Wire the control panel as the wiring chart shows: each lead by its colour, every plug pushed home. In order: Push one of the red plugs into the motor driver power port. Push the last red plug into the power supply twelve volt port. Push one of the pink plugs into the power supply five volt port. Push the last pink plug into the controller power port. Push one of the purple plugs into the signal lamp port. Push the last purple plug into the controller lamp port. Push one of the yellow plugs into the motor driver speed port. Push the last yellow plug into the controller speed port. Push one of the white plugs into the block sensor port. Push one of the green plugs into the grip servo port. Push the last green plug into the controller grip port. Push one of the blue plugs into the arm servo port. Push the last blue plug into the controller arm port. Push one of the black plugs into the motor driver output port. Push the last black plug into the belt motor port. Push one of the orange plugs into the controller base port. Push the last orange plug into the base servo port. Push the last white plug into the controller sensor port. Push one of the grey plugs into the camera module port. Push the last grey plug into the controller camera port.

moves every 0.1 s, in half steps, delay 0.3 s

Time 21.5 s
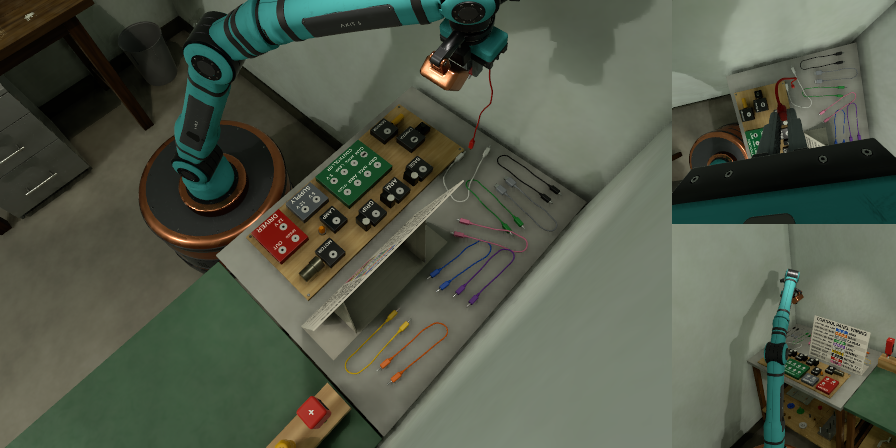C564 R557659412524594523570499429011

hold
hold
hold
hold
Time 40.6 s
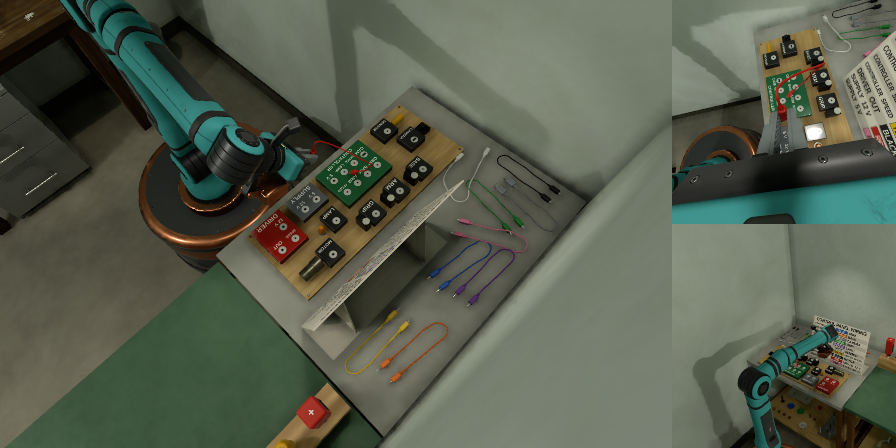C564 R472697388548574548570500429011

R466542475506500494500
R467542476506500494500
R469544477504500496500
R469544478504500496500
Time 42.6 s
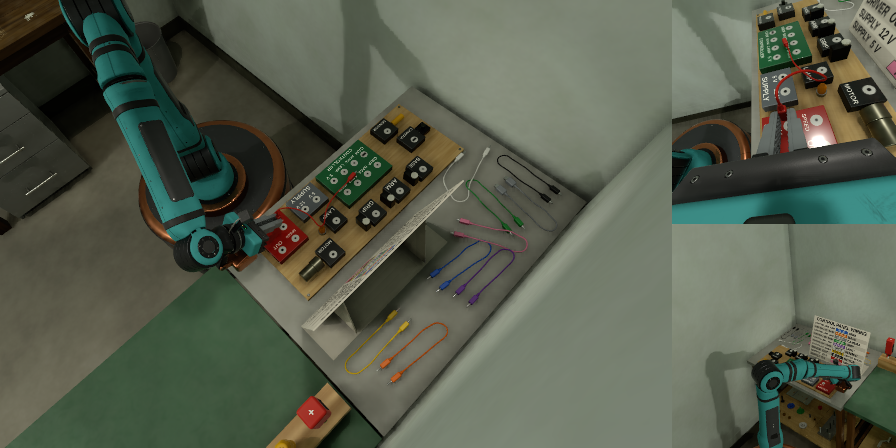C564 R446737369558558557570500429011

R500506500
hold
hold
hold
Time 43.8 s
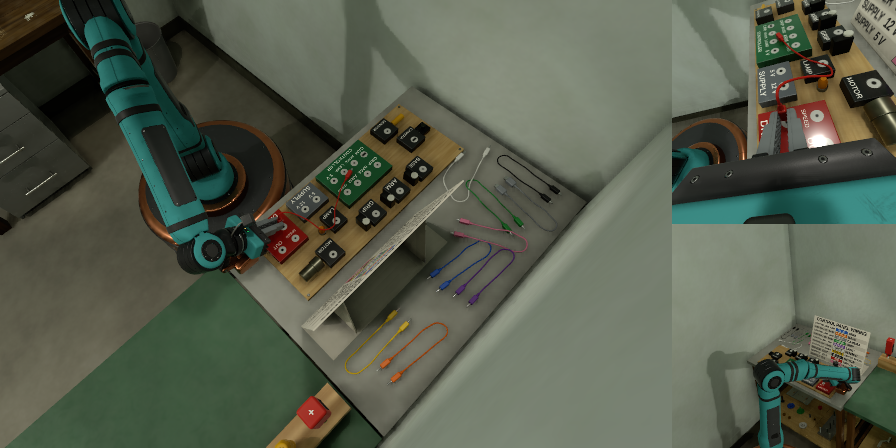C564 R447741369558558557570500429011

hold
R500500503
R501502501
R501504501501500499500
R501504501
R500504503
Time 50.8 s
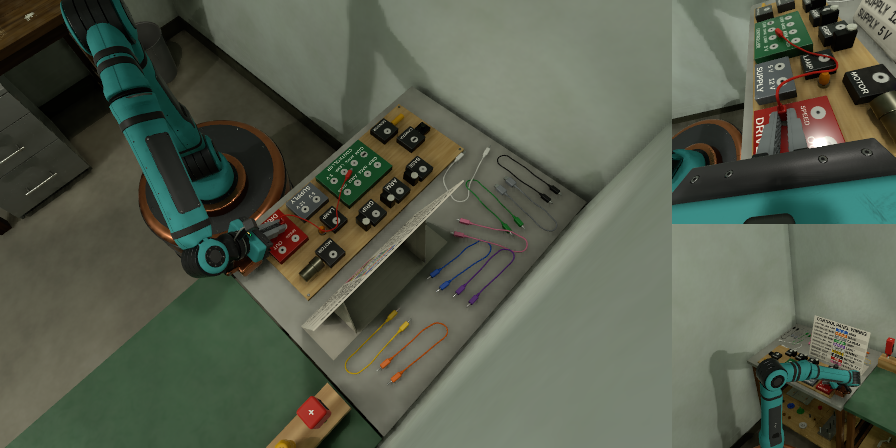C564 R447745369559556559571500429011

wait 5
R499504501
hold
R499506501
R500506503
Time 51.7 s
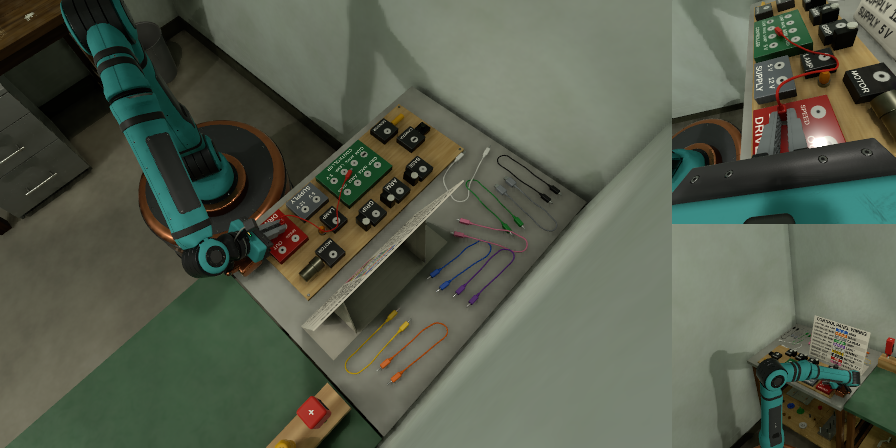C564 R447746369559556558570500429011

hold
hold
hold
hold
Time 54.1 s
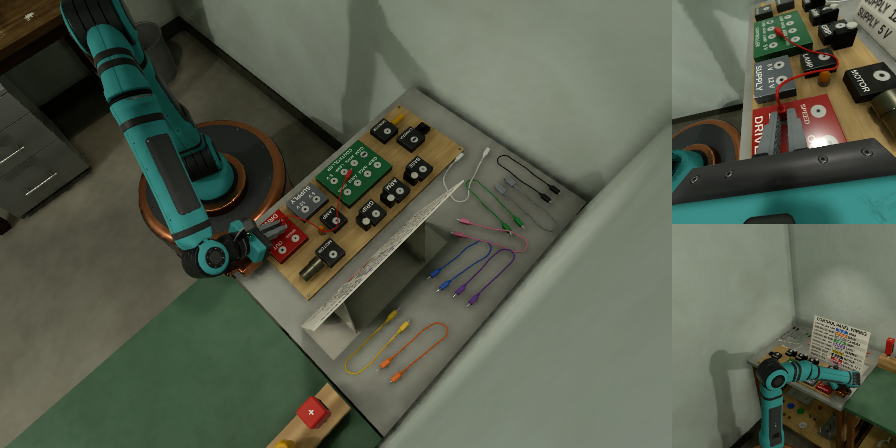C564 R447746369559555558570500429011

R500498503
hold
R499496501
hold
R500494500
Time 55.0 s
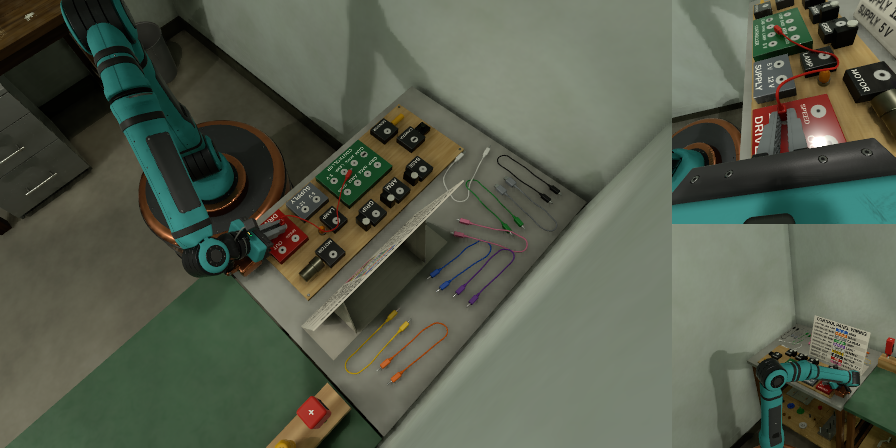C564 R447746369559557558570500429011

hold
hold
R500496500
R500496500500500497515
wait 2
R499498501500500500500
hold
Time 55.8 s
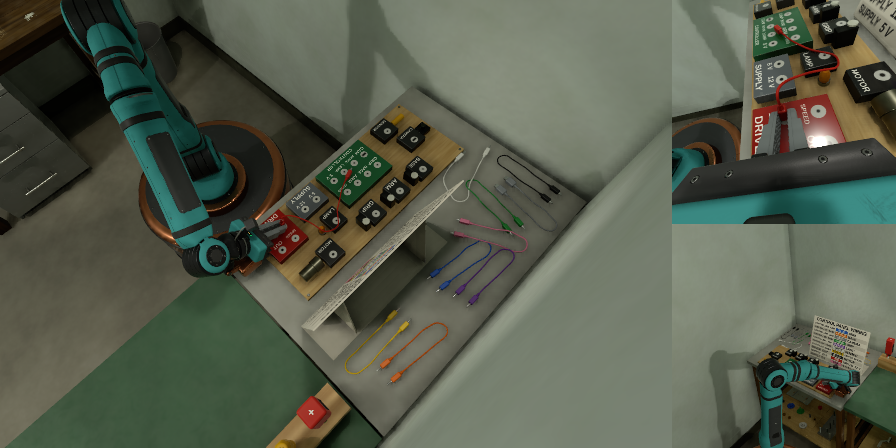C564 R447746369559557558570500429023

hold
R497496500
R496490499500500500504
R492482494
R487474490
R484470487
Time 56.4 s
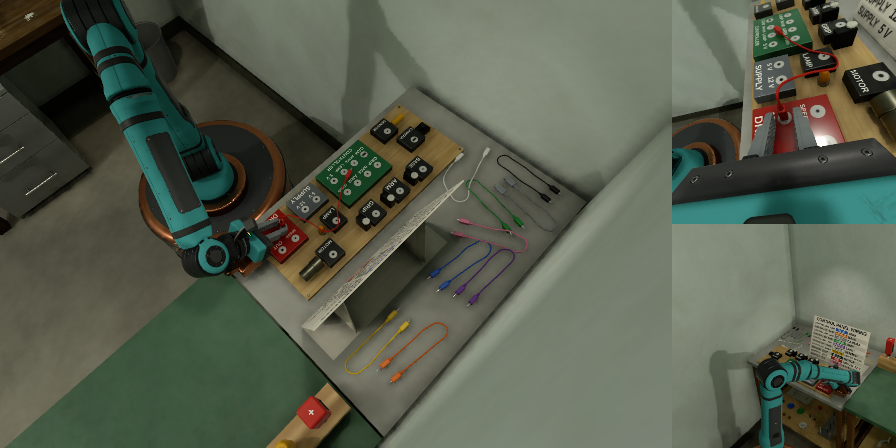C564 R447746369559557558570499429026

R483468486
R484468487
R486470489500500500503
R489478492
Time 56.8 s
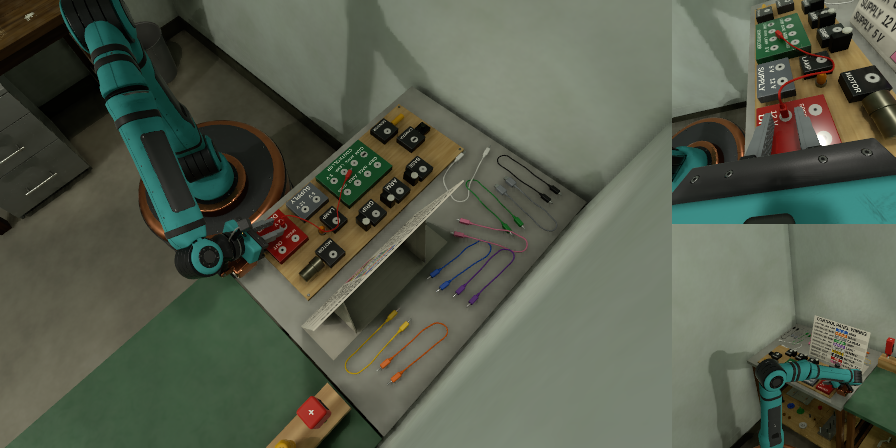C564 R445742367559557558570500429030

R491484494500500500495
hold
R497494500
hold
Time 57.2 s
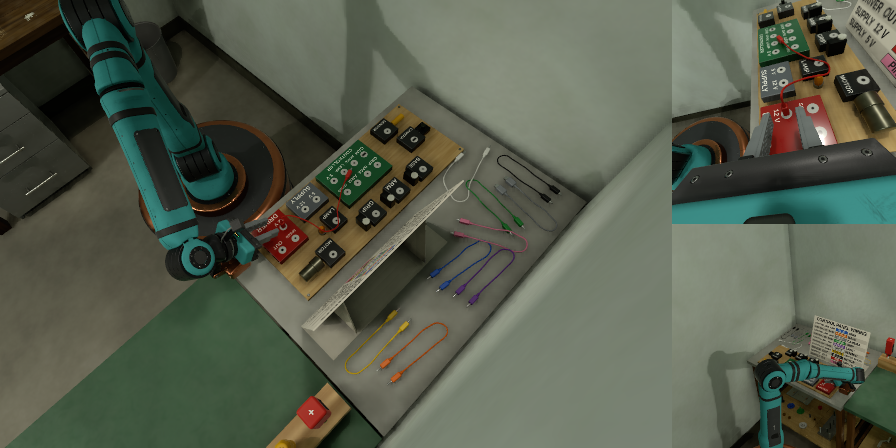C564 R442737364559557558570500429032

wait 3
R501496501
R500492503
R500486503
R499482504
R500476506
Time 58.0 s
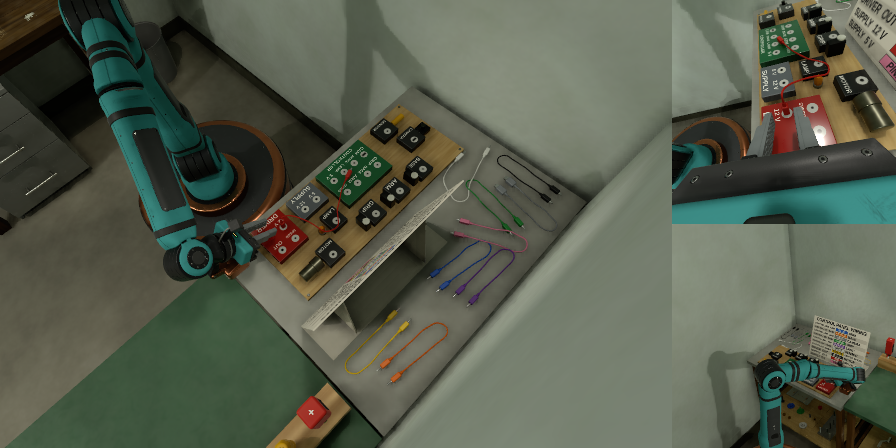C564 R442736364559557558570500429028

R501472507
R501468507
R500468508
R500468508
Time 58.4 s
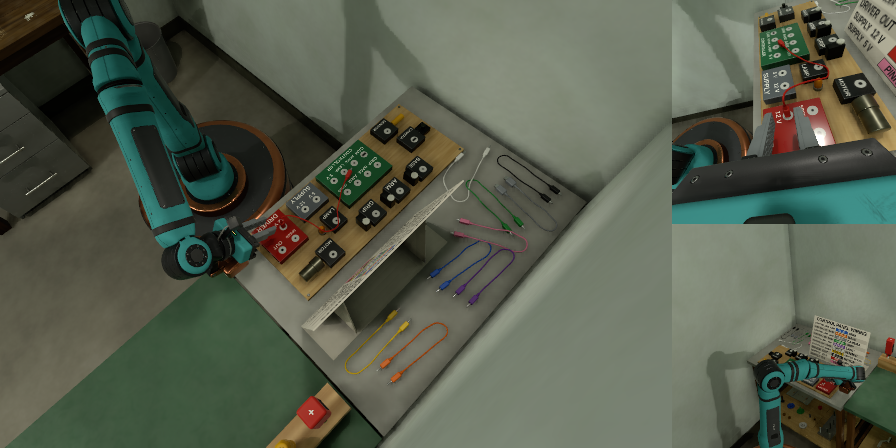C564 R442733364559557558570500429028

R500468508499498499500
R501466507496494496500
R501466507492490492500
R500468508487486487500
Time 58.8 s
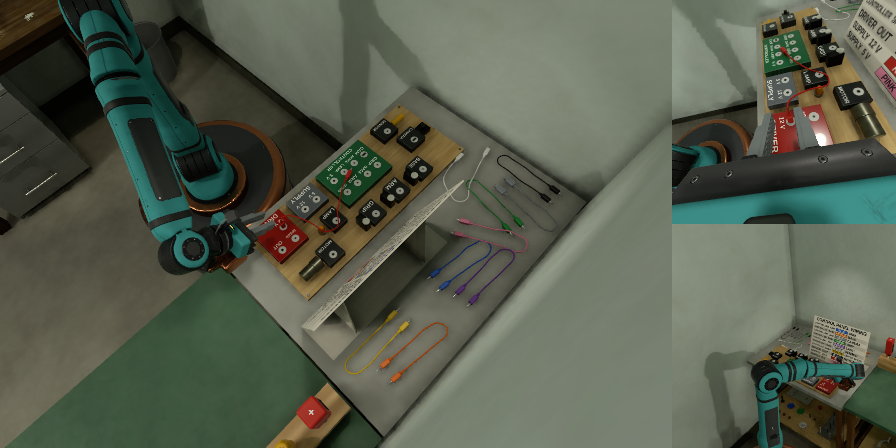C564 R442729365559557558570500429028

R498468507483482485503
R498468507482480484500
R501468507480478483496
R502470509479476481500
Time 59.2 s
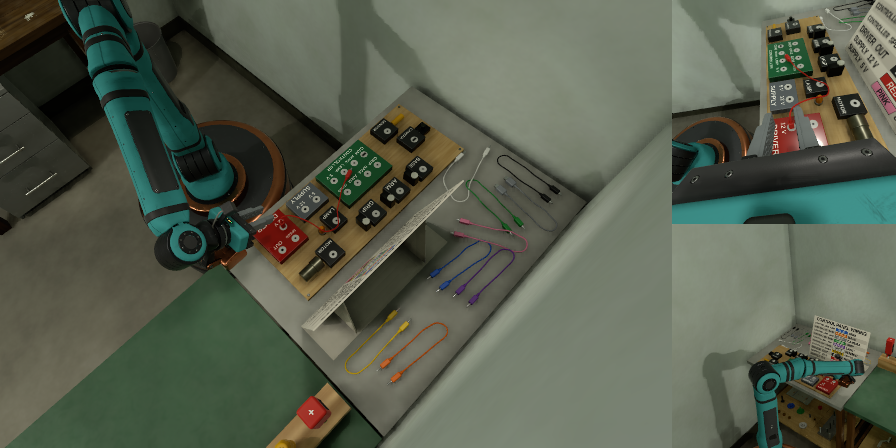C564 R442722367558557558574493433028

R504472509477476479500
R508476512478476478500
R512478516480476479500
R515484519479474479500
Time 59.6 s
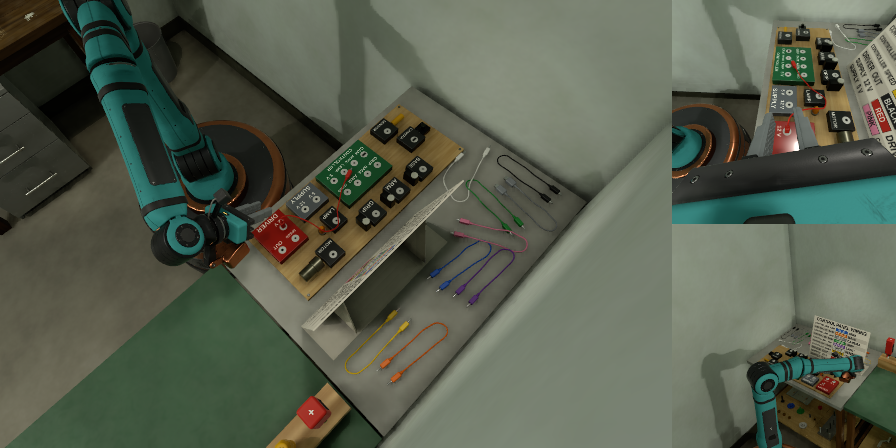C564 R442717368556558559581477446027

R520488521479474479503
R520490522480476478500
R522490524481476479496
R522492522481476479500
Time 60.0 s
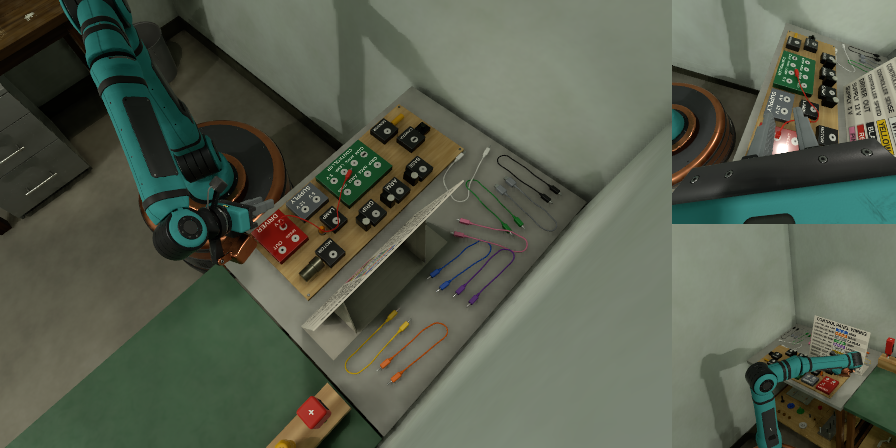C564 R444713370555559560584462460027

R523492523480474481500
R521492522481476479500
R521492521481476479500
R520492520480476478500
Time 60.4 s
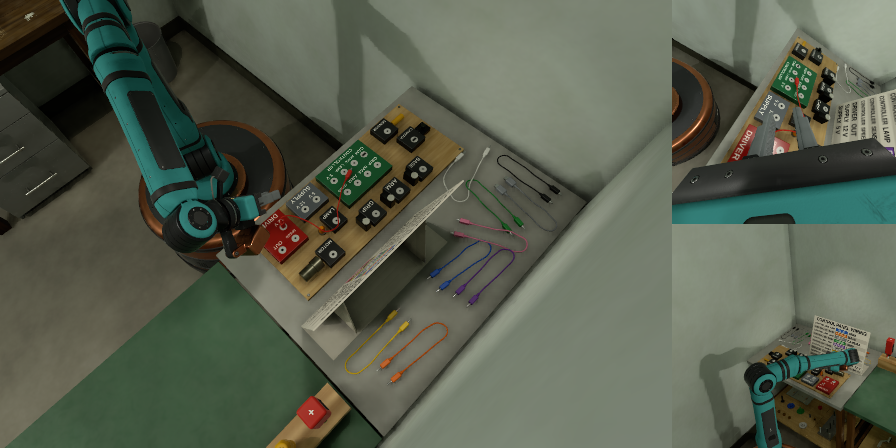C564 R448712374553559561582446482026

R521492521481474479500
R521490521481474479500
R522490522482474478503
R522490522482476478500
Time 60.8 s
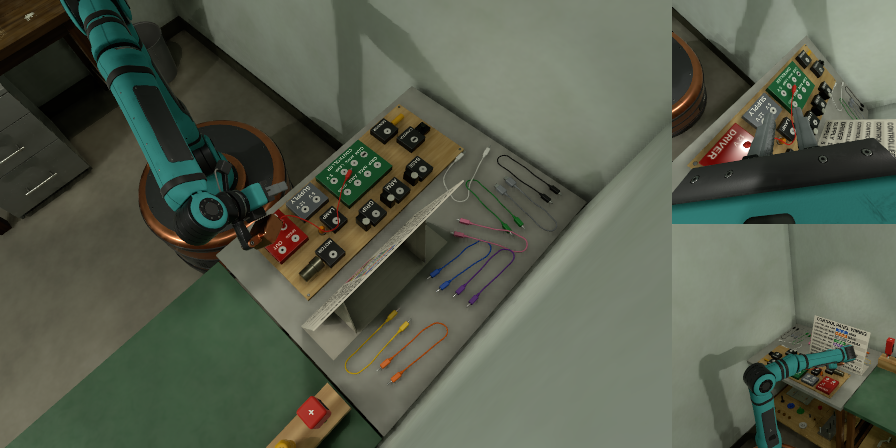C564 R453711378551560562575434502026

R521492522483476479496
R522490523482476479500
R521490521481474478500
R522490522483474477500
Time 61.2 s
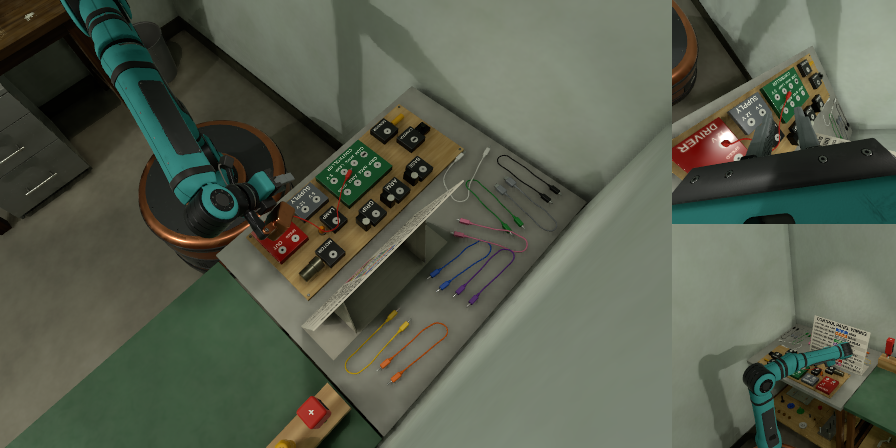C564 R457709381549561563564426522029

R521492522483474479500
R520492522482474477500
R520492520485476479503
R513494513490484485500
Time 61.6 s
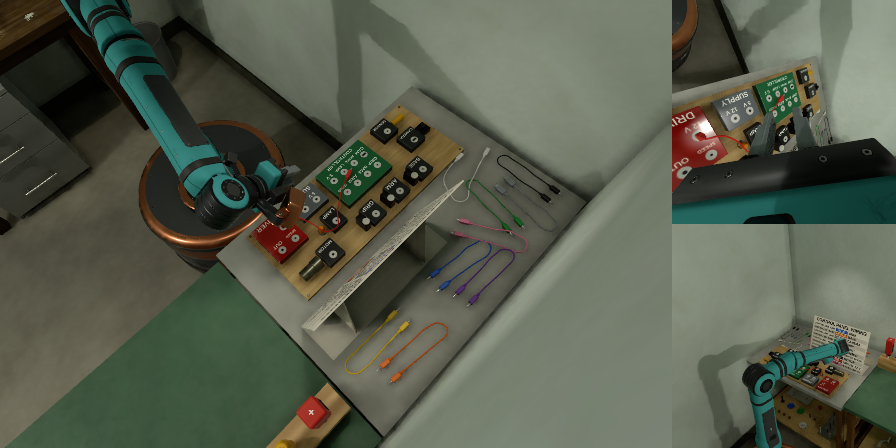C564 R460708385547562563550423538025

R506496506496494493496
hold
hold
R497498502500500500500
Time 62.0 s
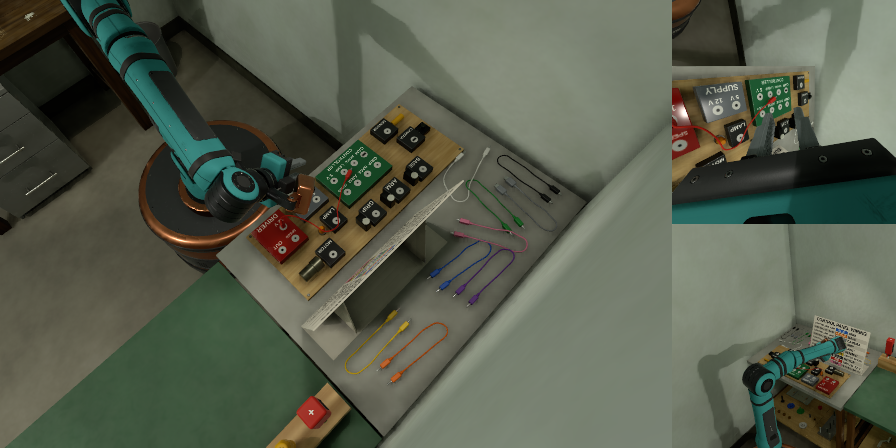C564 R464707389545562564531422554028

hold
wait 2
R507498508493490492500
R517500514488482484500
R523504517484474479500
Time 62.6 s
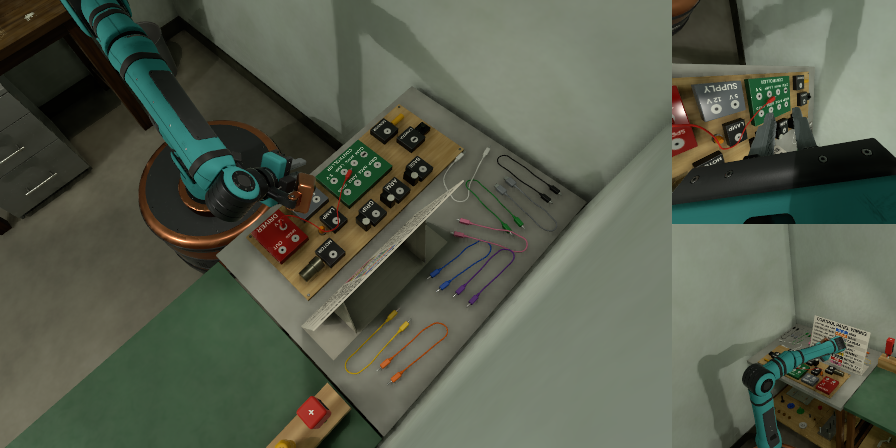C564 R464707389545562564530422554024

R522506517484474476500
R522508516483474478500
R522510518483474477500
R522514515483474478500
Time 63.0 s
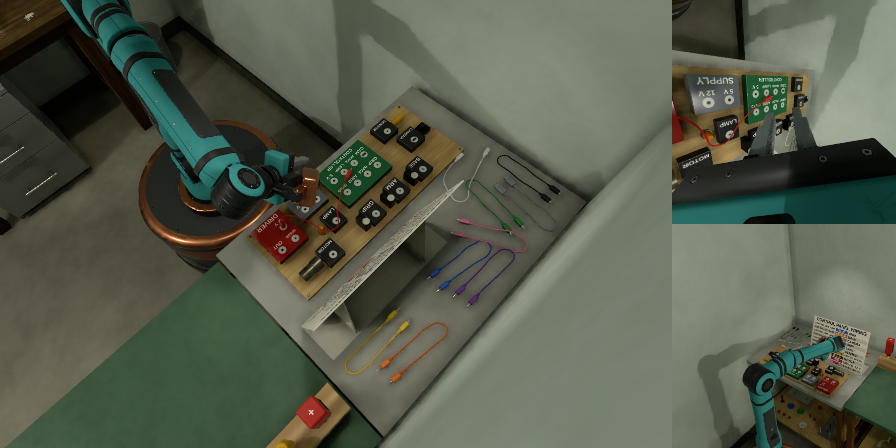C564 R467708390544562565519423561024

R521514515485474477500
R521512515485474477500
R520512516485474476500
R521512516484474477500
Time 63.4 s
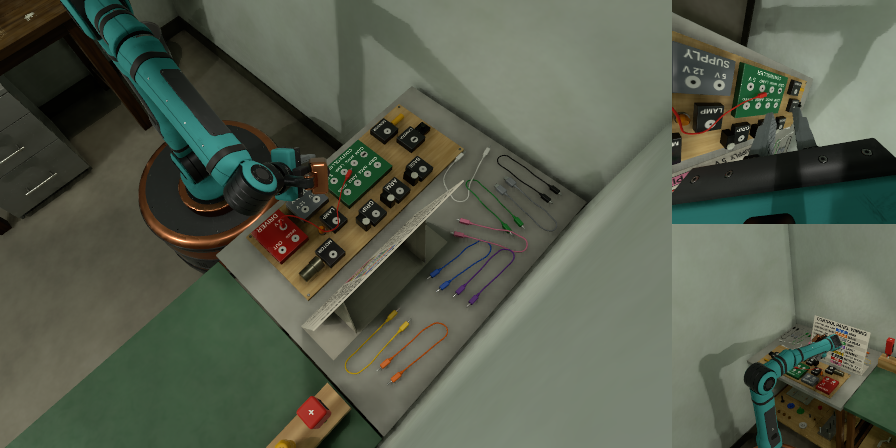C564 R471710393542563565497429571024

R521514516485474478500
R520512515486474479500
R522512515485474477500
R522512515485474475500
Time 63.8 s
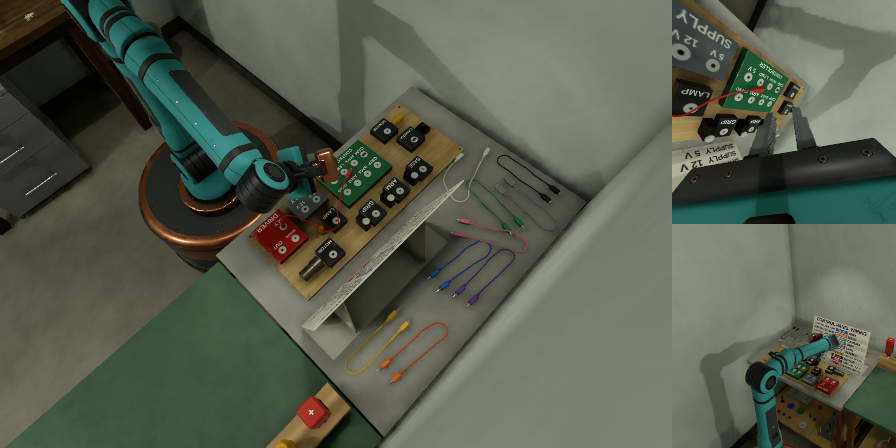C564 R475713396540564566475438575024

R522512514485474476500
R522512514486474477500
R521512515486472478500
R521512516487472478500
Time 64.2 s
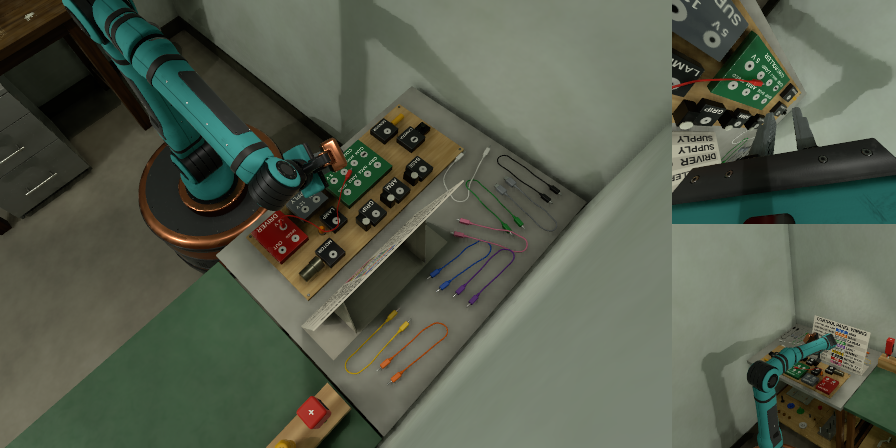C564 R480715398538564566455451574024

R521512515487474476500
R520514516486474476500
R521514516486474477500
R518514514487472477500
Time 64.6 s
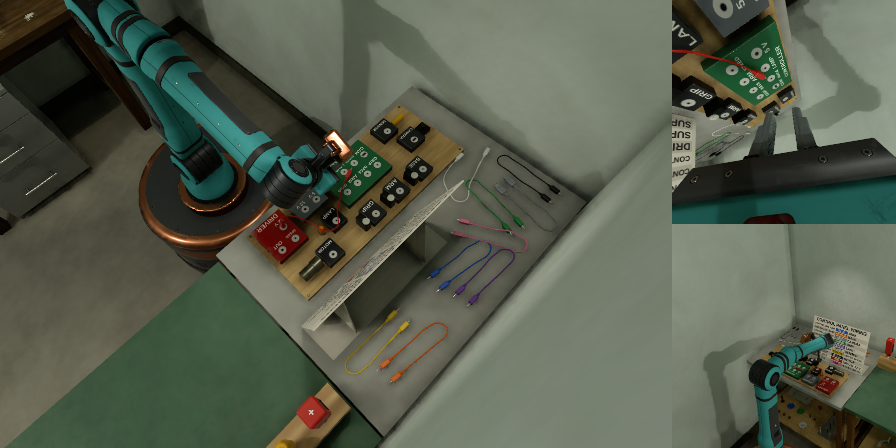C564 R484718401536565567436465568024

R514512511487474477500
R509512508489474478500
R506512506489478481500
R502516503491480482500
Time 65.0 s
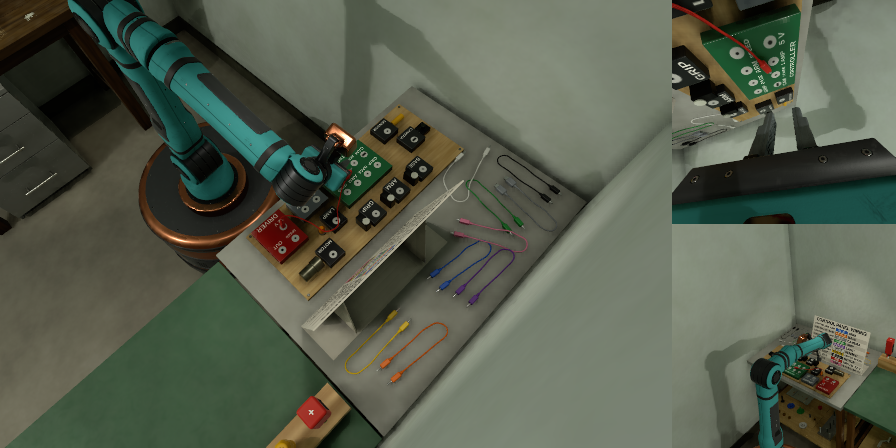C564 R487721403534566567423479560024

R499516503492486486500
R498516501495490491500
R498516501
R498516501
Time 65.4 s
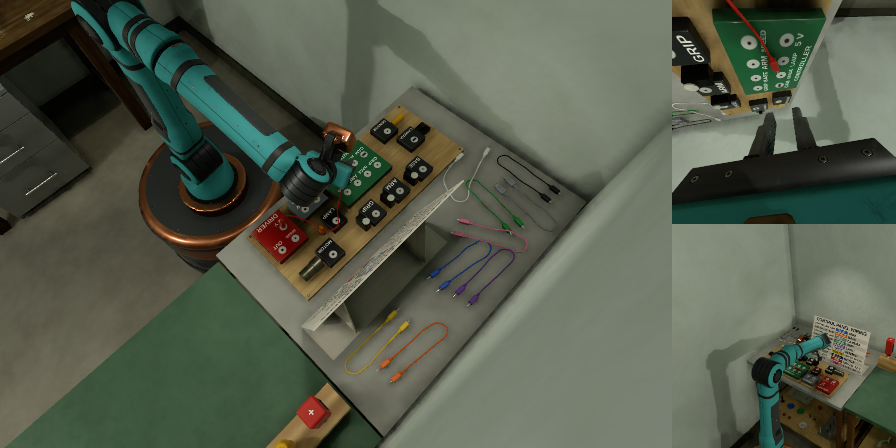C564 R490724405533566568412496547024

R498516501
R496514502
R498514501
R498512501
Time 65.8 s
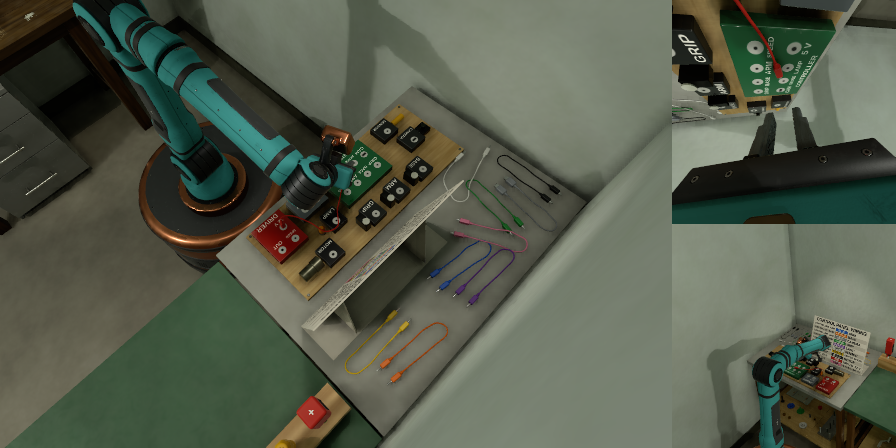C564 R490728405532566568410500543024

R498510501
R498508501
hold
hold
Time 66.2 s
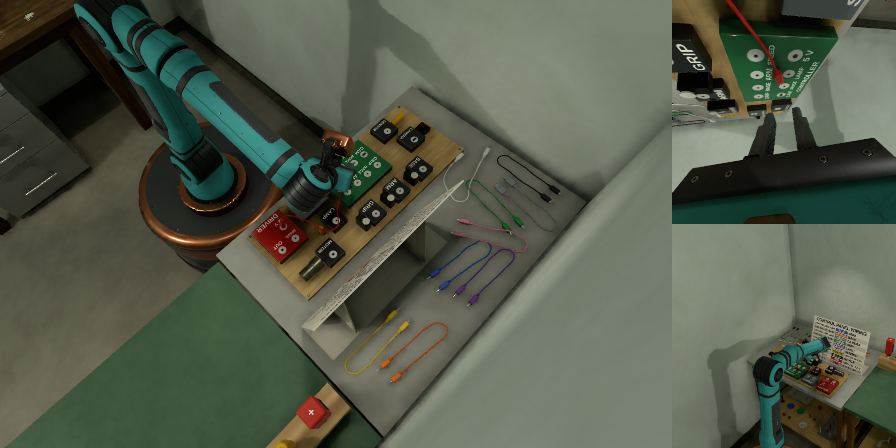C564 R490731405532566568410500543024

hold
hold
hold
R496498500
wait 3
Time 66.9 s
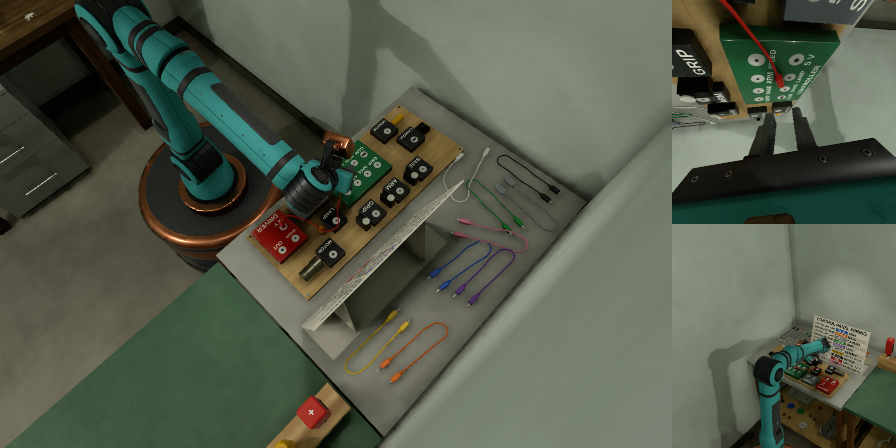C564 R490732405532566568410500543024

R499502503
R500510504
R501522506500498500500
R502534508
R503540512500496500500
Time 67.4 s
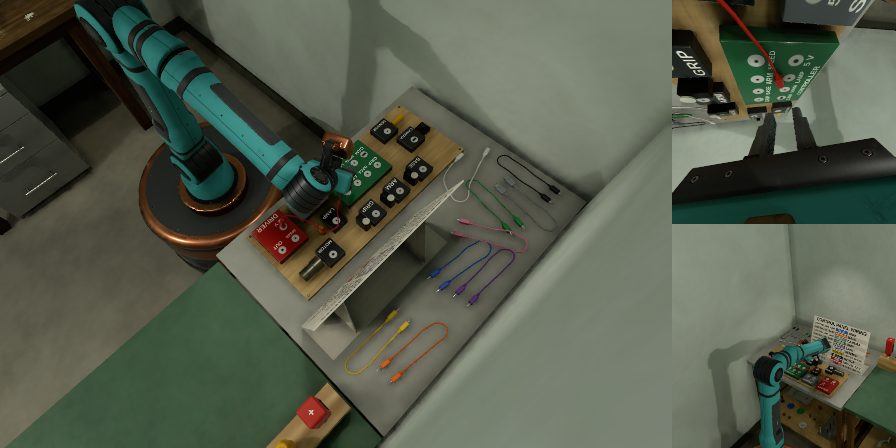C564 R490732405532566568410500543024

R504542514
R503538512
R500534509
R499526507
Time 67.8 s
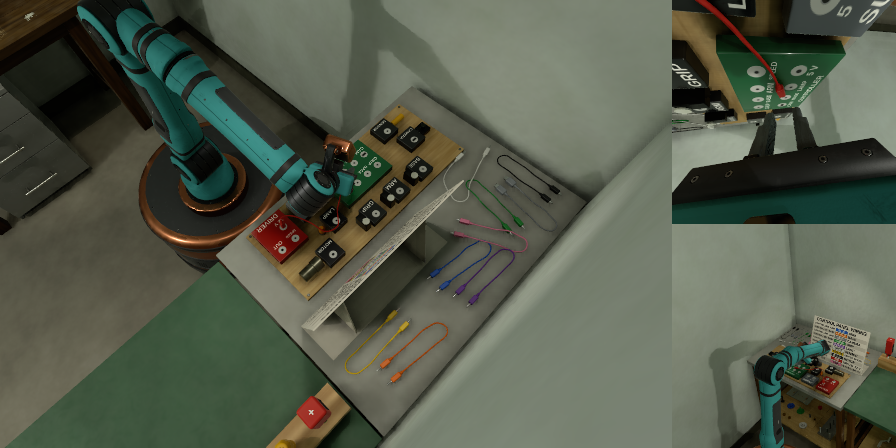C564 R490737406531566568409500542024

R498518505
R500512504
R499506503
hold
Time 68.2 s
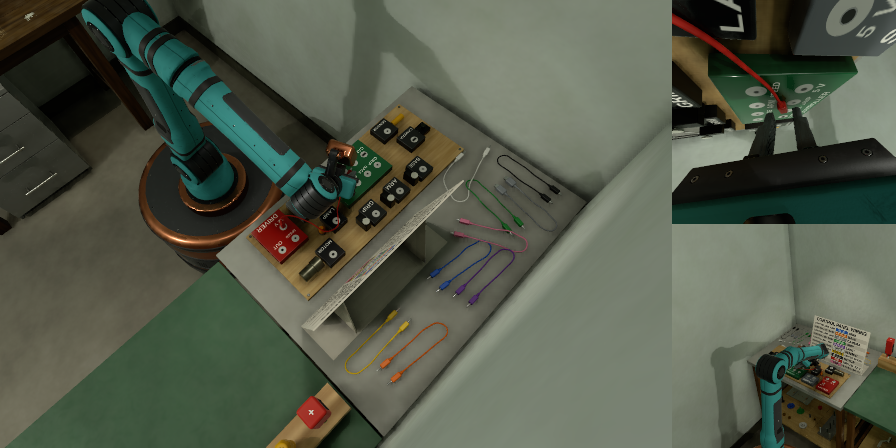C564 R491745408531566569409500541024

hold
R498498501500498500476
hold
hold
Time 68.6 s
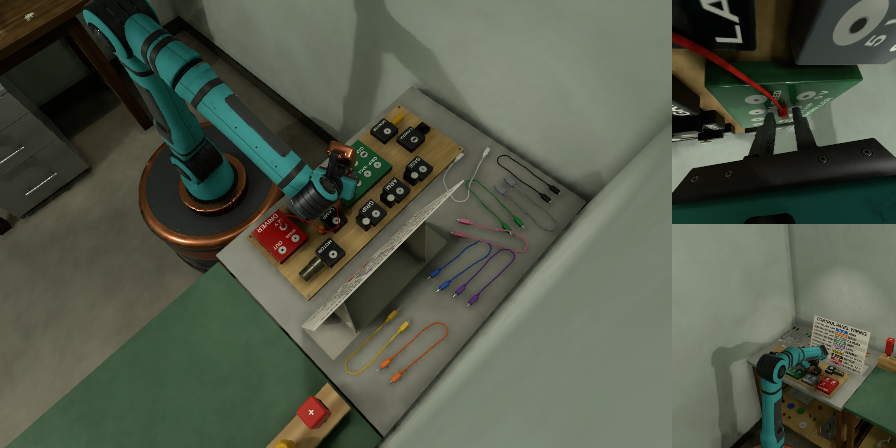C564 R491747408531566569409500541024

hold
hold
hold
hold
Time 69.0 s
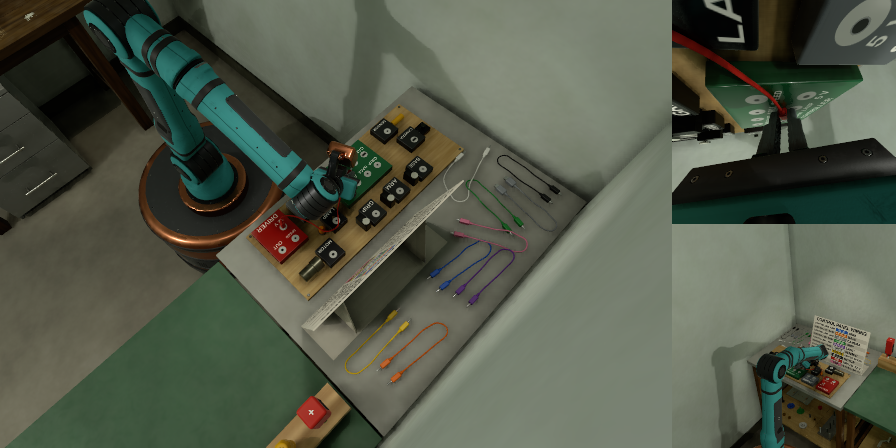C564 R491747408530566569408500540011

hold
R498496501
R498492501
R497484499
R497478499
R497472499
R498470501
R498466501
R498466501
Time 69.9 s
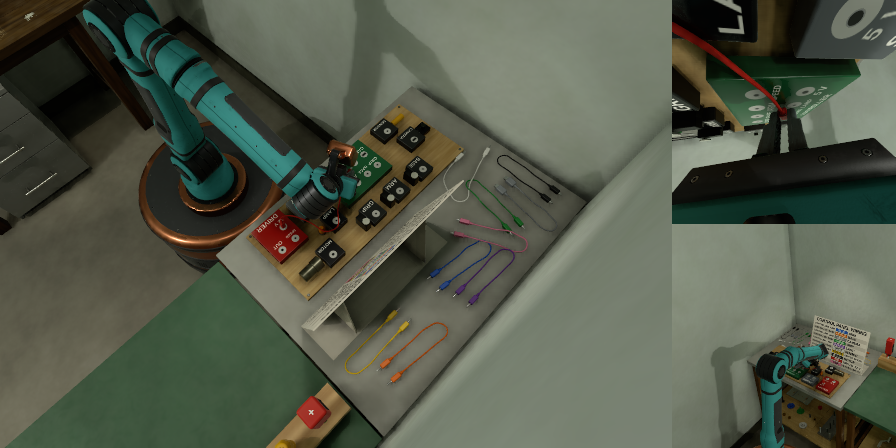C564 R491745408530566569408500540011

R498470501
R498474501
R498480501
R498486501
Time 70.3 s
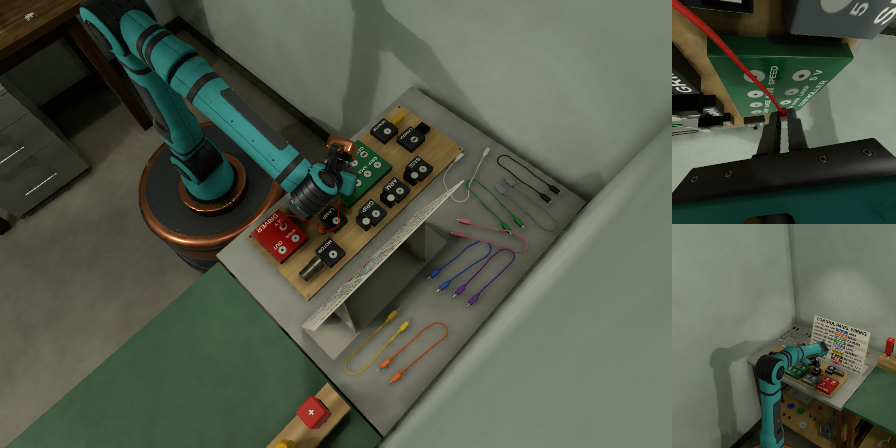C564 R491740408530566569408500540011

R498492501
hold
hold
hold
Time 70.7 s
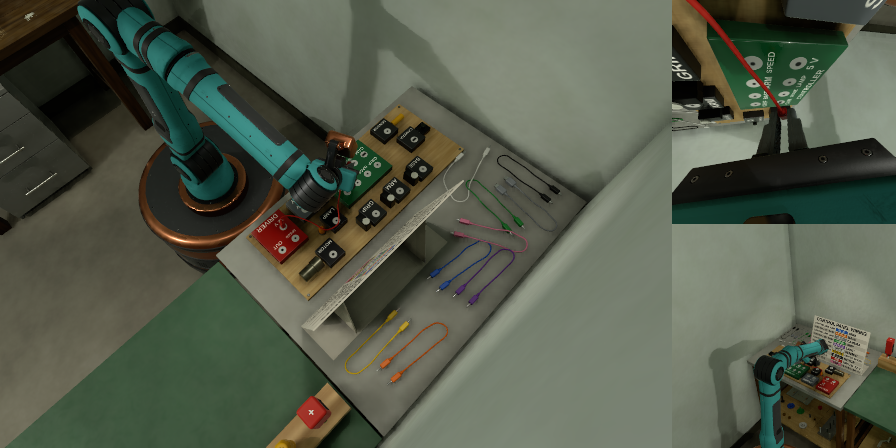C564 R491736408530566569408500540011

R495494502
R492490506
R489482509
R484474514
R480464520
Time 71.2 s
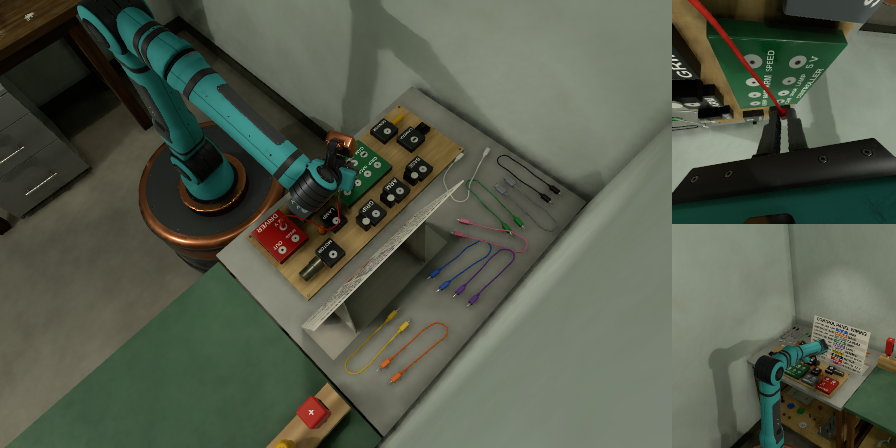C564 R491736408530566569408500540011

R473458523
R471456524498500501500
R469454524495500502500
R469454525490498507500
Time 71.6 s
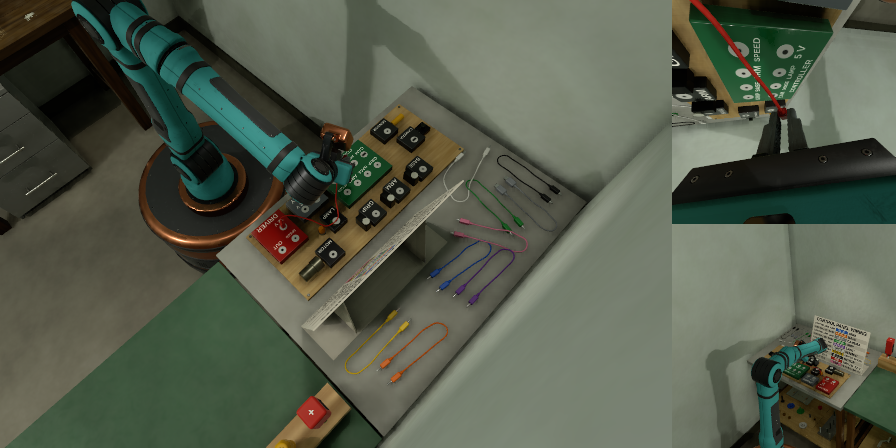C564 R489732410530566569408500540011

R467454525487496510500
R467456523483494516500
R466458521477492518500
R465460519474492520500
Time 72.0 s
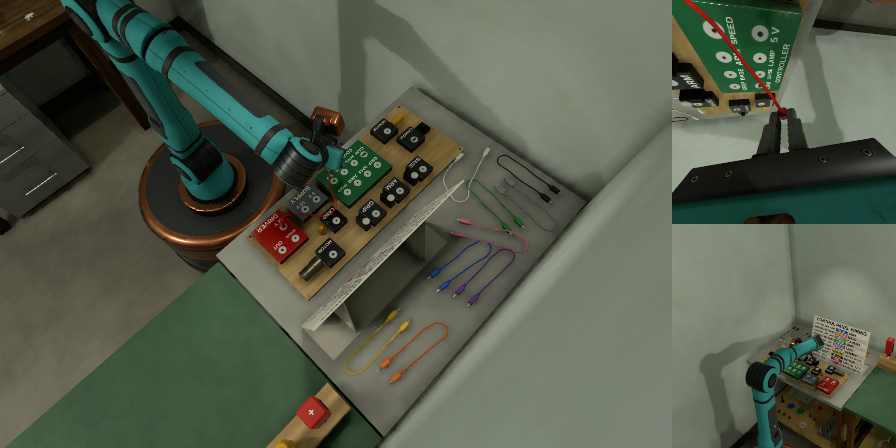C564 R484724415529569567408499540011

R465458521472492520500
R464458518469492521500
R464460518469492519500
R460468513468492518500
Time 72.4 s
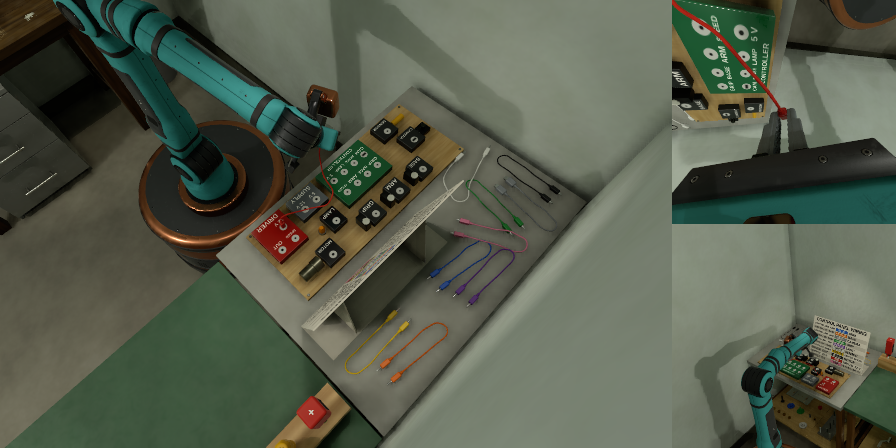C564 R477716419517581556407494536011

R457478505468492516500
R453490494467490516500
R449500488467490514500
R445508481467490514500
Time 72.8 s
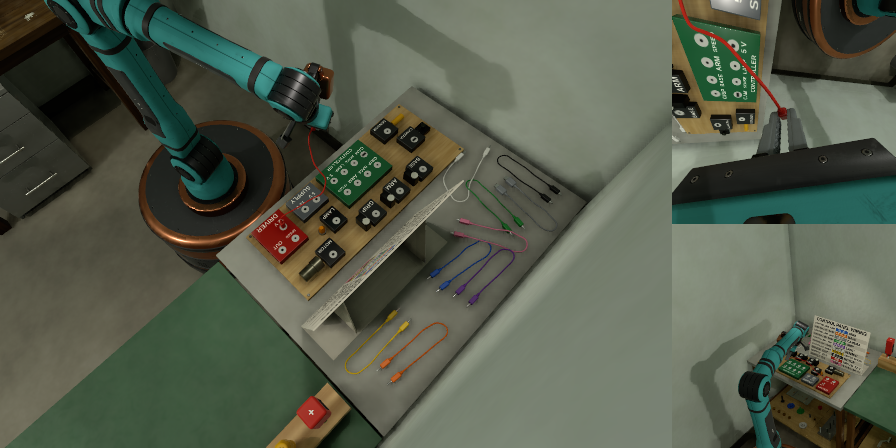C564 R470709422504592540406490533011

R442512477466492511500
R441516475466490511500
R444518476465490509500
R452518473465488509500
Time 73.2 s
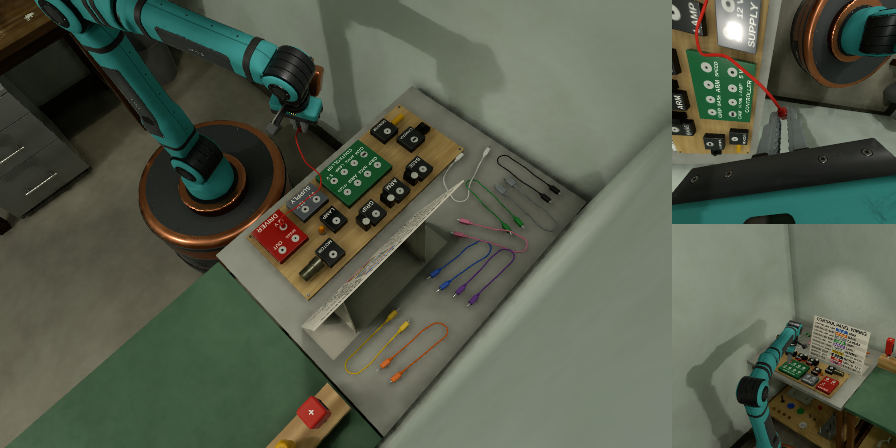C564 R461710419494598520405488530011

R457522469464488506500
R470526467466488505500
R480530464466488503500
R492534461466488503500
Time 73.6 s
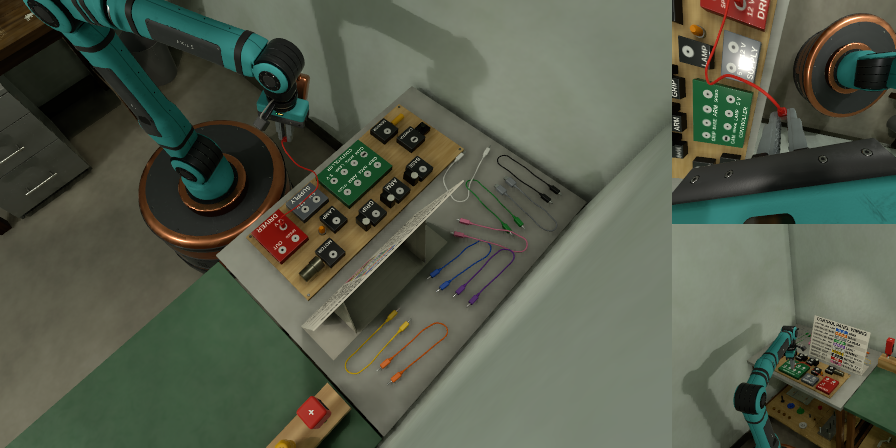C564 R453713415488599500404489527011

R498536459466486502500
R505540458466486502500
R508540458465484499500
R512538457465484498500
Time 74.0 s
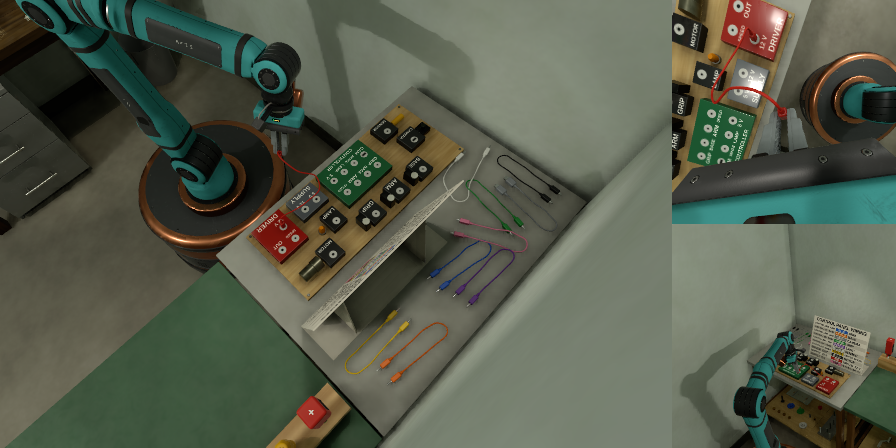C564 R449719407486596475403491521011

R513536455467484497500
R518532455467484497500
R523528457469482496500
R528524457474484497500
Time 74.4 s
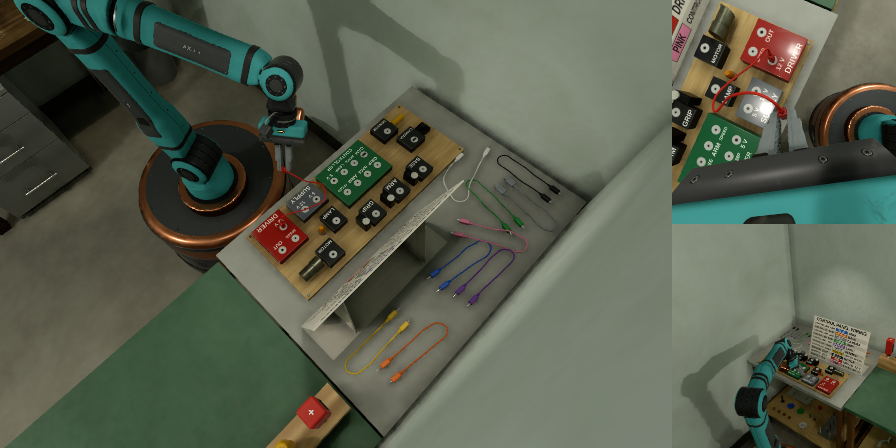C564 R450726400489589457401494514011

R531522458480488495500
R532522461486492497500
R529522465490494498500
R522520474
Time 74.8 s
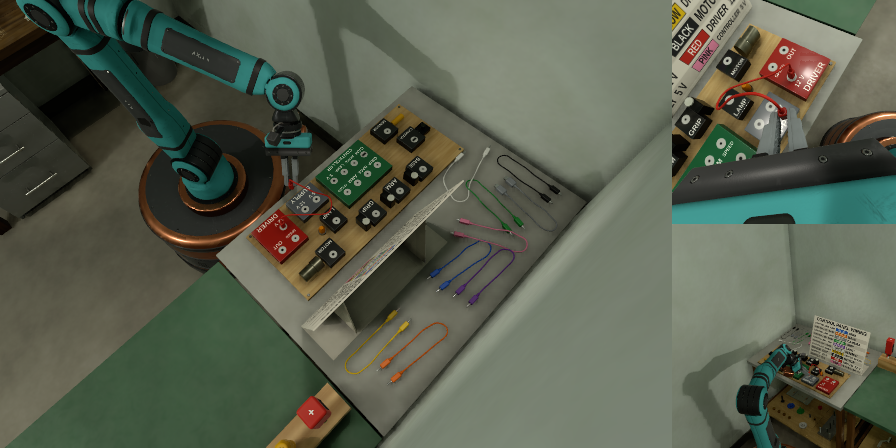C564 R455732391496579438400498504011

R516520480
R508518488
R504514494
R500510498
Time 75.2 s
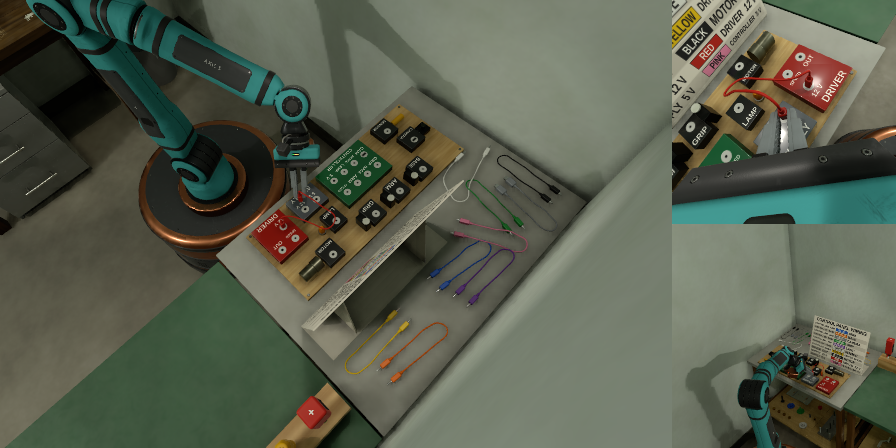C564 R460737385499575434400499500011

R500506500
hold
R498500502
hold
